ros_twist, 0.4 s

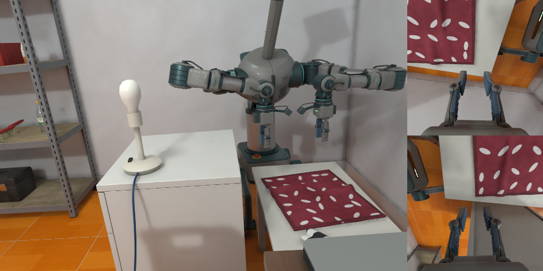R 460 -108 615, 0 0 -100, 100 1 0, 36. L 455 130 614, -1 0 -100, -100 0 1, 36. Base. Camera 1527 -421 1031, -95 6 -32, 9 99 -9

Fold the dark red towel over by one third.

right_twist: {linear: {x: 0.011, y: 0.014, z: -0.238}, angular: {x: 0.01, y: -0.01, z: 0.02}}
right_gripper: {position: 0.036}
left_twist: {linear: {x: 0.007, y: 0.024, z: -0.242}, angular: {x: 0.01, y: -0.01, z: 0.02}}
left_gripper: {position: 0.036}
cmd_vel: {linear: {x: 0.000, y: 0.000}, angular: {z: 0.000}}
